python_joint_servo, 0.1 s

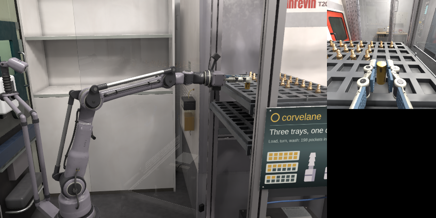R joints 22 17 82 -82 23 -97, 610 -346 1367, 71 -71 -5, -71 -71 0, 18. Camera -420 -820 1553, 72 64 -27, 66 -75 -2
arm.servo_j([0.384, 0.299, 1.429, -1.439, 0.403, -1.695])
arm.gripper.move(0.018)

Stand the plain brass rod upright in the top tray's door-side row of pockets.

arm.servo_j([0.383, 0.296, 1.448, -1.440, 0.404, -1.694])
arm.gripper.move(0.000)
